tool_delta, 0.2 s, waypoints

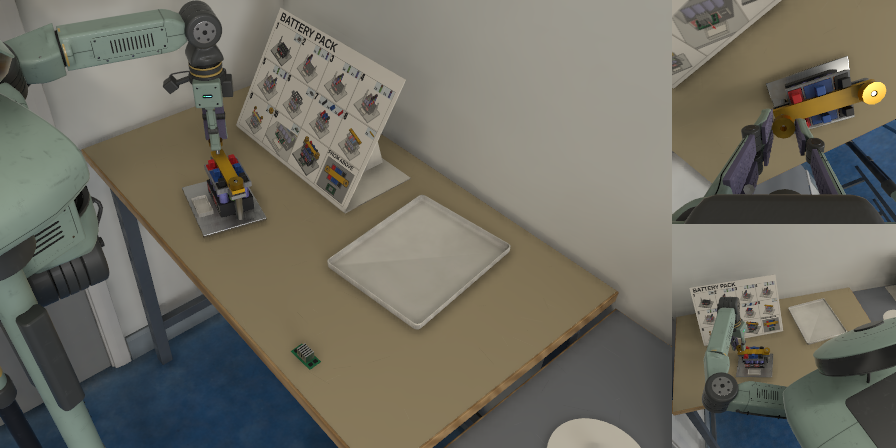R -247 792 1161, 0 100 0, 11 0 -99, 28. Base. Camera 925, 0 67 75, 100 0 0

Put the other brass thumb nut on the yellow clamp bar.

R501500504500500500473 B500500500
